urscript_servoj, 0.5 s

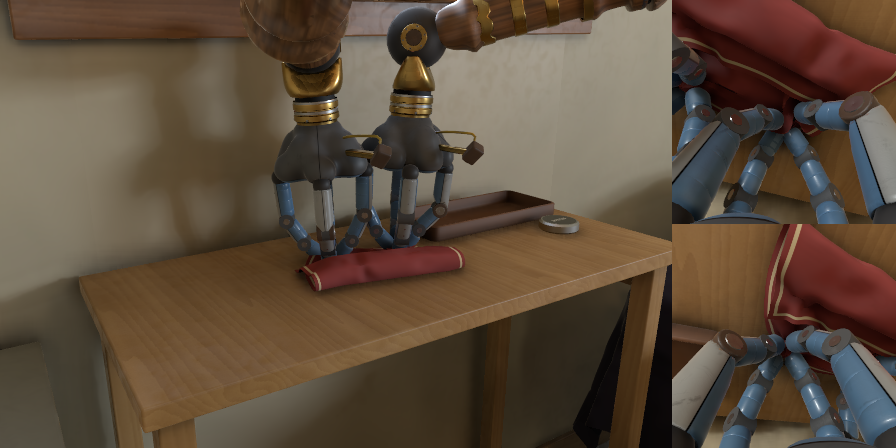R joints -12 35 -69 58 36 -71 -14, 512 225 779, -1 8 -100, 18 98 7, 9, tips 0 -13 178, 17 0 179, 0 15 180, -15 0 179. L joints -76 -23 66 94 25 -83 0, 491 332 778, 2 -7 -100, -99 17 -3, 23, tips 0 28 178, 14 0 179, 0 -14 179, -13 -1 178. Torso joints 579. Base. Camera -301 459 1059, 94 -16 -29, -17 -98 -1
servoj([-0.2066, 0.6136, -1.1959, 1.0140, 0.6282, -1.2462, -0.2447]) # right
rq_move(244) # right
set_thumb([0.000, -0.013, 0.178]) # right
set_index([0.017, 0.000, 0.179]) # right
set_middle([0.000, 0.015, 0.180]) # right
set_ring([-0.015, 0.000, 0.179]) # right
servoj([-1.3310, -0.4033, 1.1580, 1.6390, 0.4390, -1.4417, -0.0073]) # left
rq_move(225) # left
set_thumb([0.000, 0.028, 0.178]) # left
set_index([0.014, 0.000, 0.179]) # left
set_middle([0.000, -0.014, 0.179]) # left
set_ring([-0.013, -0.001, 0.178]) # left
set_torso([0.579])
set_base([0.000, 0.000, 0.0000])

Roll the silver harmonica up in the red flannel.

servoj([-0.2005, 0.6187, -1.2224, 1.0173, 0.6477, -1.2376, -0.2345]) # right
rq_move(255) # right
set_thumb([0.000, -0.011, 0.179]) # right
set_index([0.011, 0.000, 0.179]) # right
set_middle([0.000, 0.004, 0.180]) # right
set_ring([-0.013, 0.000, 0.179]) # right
servoj([-1.3245, -0.4032, 1.1516, 1.6354, 0.4486, -1.4397, -0.0106]) # left
rq_move(244) # left
set_thumb([0.000, 0.031, 0.179]) # left
set_index([0.005, 0.000, 0.182]) # left
set_middle([0.000, -0.005, 0.180]) # left
set_ring([-0.006, 0.000, 0.179]) # left
set_torso([0.577])
set_base([0.000, 0.000, 0.0002])
